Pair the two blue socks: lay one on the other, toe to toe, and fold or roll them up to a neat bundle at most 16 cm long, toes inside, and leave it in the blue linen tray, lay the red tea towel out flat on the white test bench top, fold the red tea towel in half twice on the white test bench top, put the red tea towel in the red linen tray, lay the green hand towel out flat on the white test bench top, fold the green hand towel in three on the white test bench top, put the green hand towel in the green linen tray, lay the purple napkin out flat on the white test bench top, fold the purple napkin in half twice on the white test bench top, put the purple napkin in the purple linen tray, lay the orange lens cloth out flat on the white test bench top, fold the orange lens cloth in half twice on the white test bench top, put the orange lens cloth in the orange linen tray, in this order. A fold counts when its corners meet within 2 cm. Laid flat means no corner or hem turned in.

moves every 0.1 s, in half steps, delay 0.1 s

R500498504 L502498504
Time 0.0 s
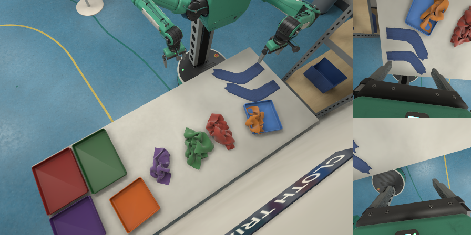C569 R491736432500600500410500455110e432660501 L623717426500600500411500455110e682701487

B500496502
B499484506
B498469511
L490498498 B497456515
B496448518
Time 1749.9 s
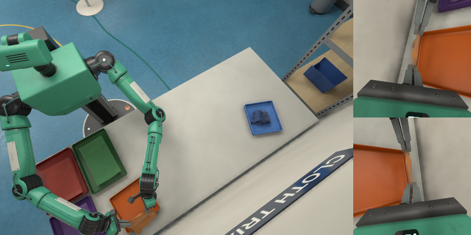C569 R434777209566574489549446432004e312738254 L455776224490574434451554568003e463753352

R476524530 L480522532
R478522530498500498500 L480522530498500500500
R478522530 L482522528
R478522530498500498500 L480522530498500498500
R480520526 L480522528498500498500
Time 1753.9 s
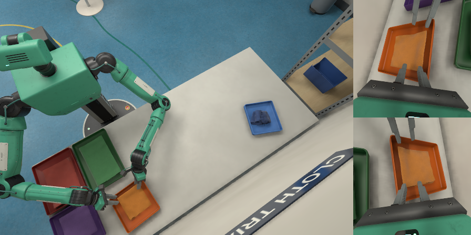C569 R410786236561579492552453429030e285744254 L438785255484577438448547571030e470767376

R490470496516500510500 L506476512512502508500
R482470492520500512500 L510476518514500510500
R476460488522498514504 L514472522518500512503
R472450480524498516500 L516466526520500512500
R472444472522500514500 L518464532520500512500
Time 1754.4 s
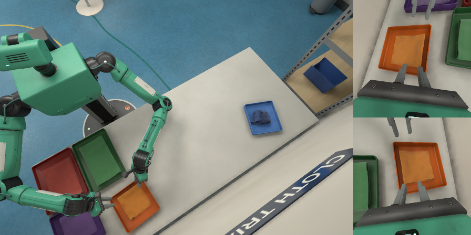C569 R406776233551586507557473422034e288737252 L440778259476583449444531577033e473761373

R476450474516500510500 L520460540518500510500
R480462480512500508500 L520456544514500508503
R488478490 L518462538512500508500
R496492498502500502505 L514472528508500506500
L506486516
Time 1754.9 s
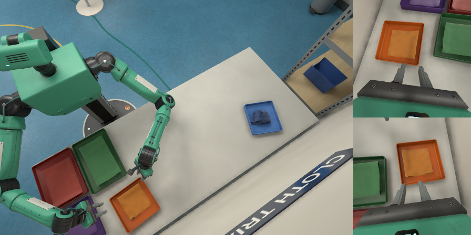C569 R401767228545588517558486420034e289733250 L445768269469587461442515580036e477756375

R500500502500500500497
R498498502 L498498502
R498498502
hold
hold
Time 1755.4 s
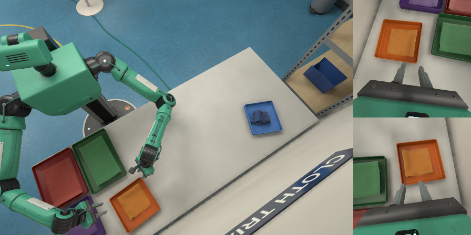C569 R401767228544588518558487420036e289733250 L446767270469587462442514580036e478756375

hold
hold
R500500500 L500498500
hold
R500500500
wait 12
R492486506498500500516 L502486508500500500516
R486472510498500500540 L506472514500500500540
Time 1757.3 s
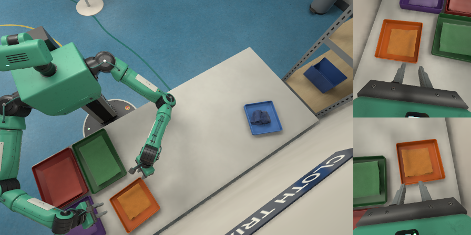C569 R401767227545588518558487420036e290733250 L446767269469587462442514580036e477756375

R476454516500500500533 L512456520500500500536
R474446520500500500527 L514448524500500500530
R476452516 L514452522
R482464510 L510466516
R490480506 L506482508
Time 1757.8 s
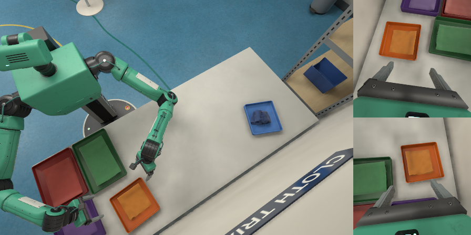C569 R395756231544588517558486420100e284728250 L449756275469587462442514580100e481751377

hold
hold
hold
hold
B495500500
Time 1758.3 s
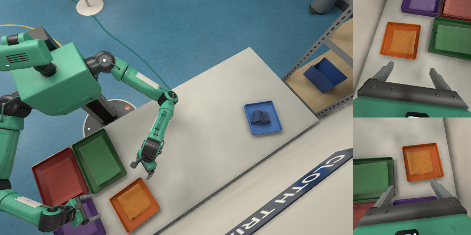C569 R394755231544588517558486420100e283728249 L450755275469587462442514580100e481750377

B487500500
B478500500
B469500500
B461500500
B453500500
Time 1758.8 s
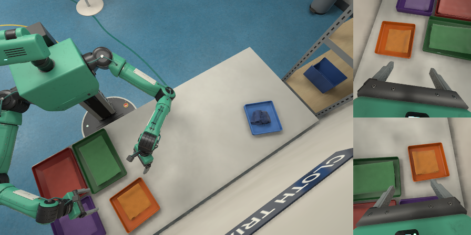C569 R389755240544588517558486420100e278728257 L444755284468587462442514580100e477750385

B447500500
B441500500
B436500500
B432500501
B430500501
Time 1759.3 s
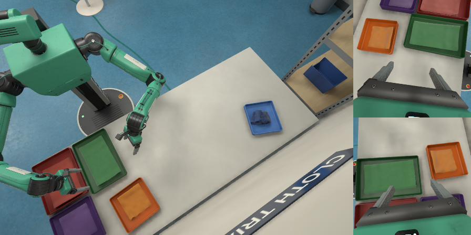C569 R371755270544588517558486420100e259728288 L426755313469587462442514580100e457751416

B429500500
B430500500
B431500500
B434500500
B437500500
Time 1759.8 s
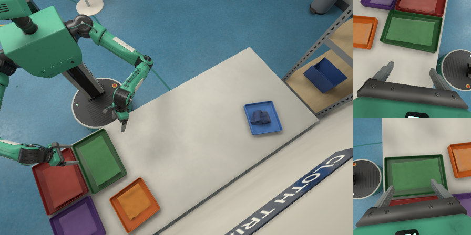C569 R351755301544588517558486420100e240728319 L406755345469587462442514580100e437751447

B442500501
R500498500 B449500501
B456500500
B463500500
B472500500
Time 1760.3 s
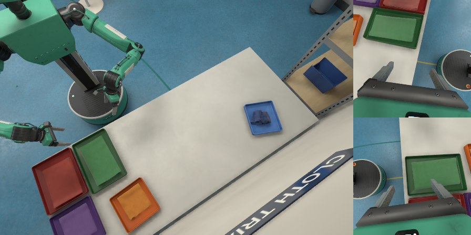C569 R338754322544588517558486420100e228728338 L394755366469587462442514580100e425751466

B481500500
B490500500
hold
hold
hold
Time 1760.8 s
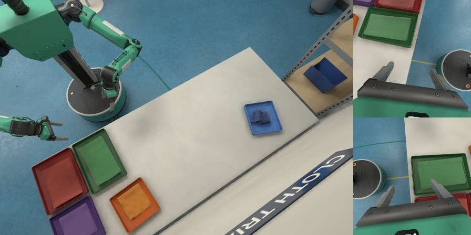C569 R335755328544588517559486420100e224728346 L390755371469587462442514580100e421751474

hold
hold
hold
hold
hold
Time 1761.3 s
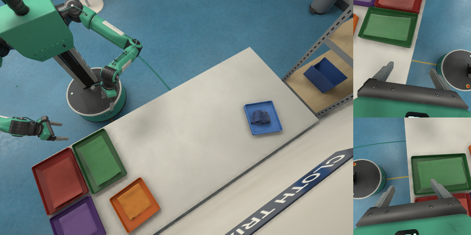C569 R334754328544588517559486420100e223728346 L390755372469587462442514580100e421750474

hold
hold
hold
hold
hold
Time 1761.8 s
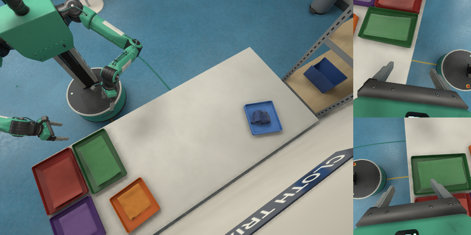C569 R335754328544588517559486420100e223728346 L390755372469587462442514580100e421751474

hold
hold
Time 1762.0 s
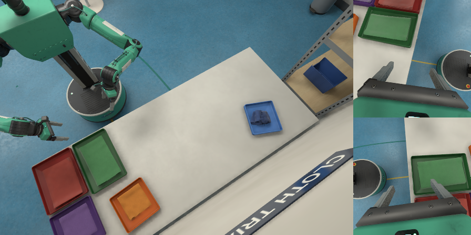C569 R335755328544588517559486420100e223728346 L390755372469587462442514580100e421751474

hold
hold
hold
hold
hold
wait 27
done
